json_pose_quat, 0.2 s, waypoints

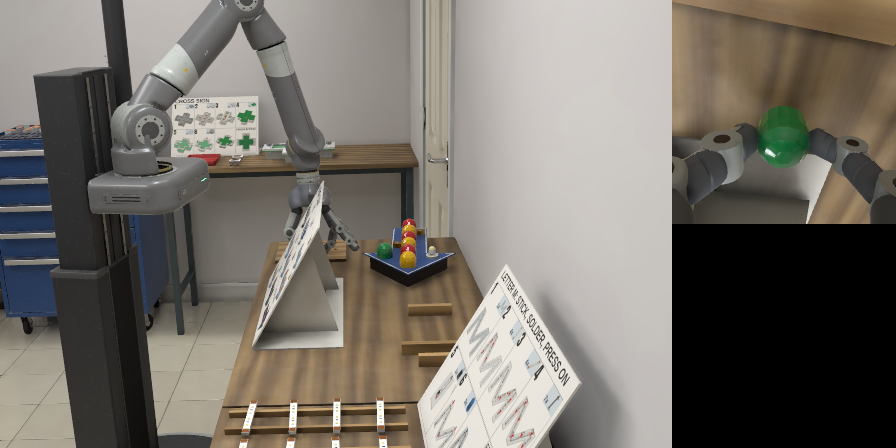R 409 228 69, 7 -10 -99, 95 32 4, 35, tips 0 -31 175, 30 109 170, 0 27 178, -30 106 172. Base. Camera 873 -1678 700, -20 94 -28, 98 20 -3
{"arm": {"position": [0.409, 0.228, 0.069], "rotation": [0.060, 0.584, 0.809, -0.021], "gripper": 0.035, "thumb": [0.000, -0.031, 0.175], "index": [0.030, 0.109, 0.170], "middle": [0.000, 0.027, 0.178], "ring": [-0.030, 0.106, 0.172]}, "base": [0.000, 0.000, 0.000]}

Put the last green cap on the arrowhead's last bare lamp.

{"arm": {"position": [0.431, 0.242, 0.108], "rotation": [0.057, 0.537, 0.841, -0.019], "gripper": 0.020, "thumb": [0.000, -0.013, 0.170], "index": [0.030, 0.107, 0.171], "middle": [0.000, 0.000, 0.168], "ring": [-0.030, 0.109, 0.169]}, "base": [0.001, 0.000, 0.000]}
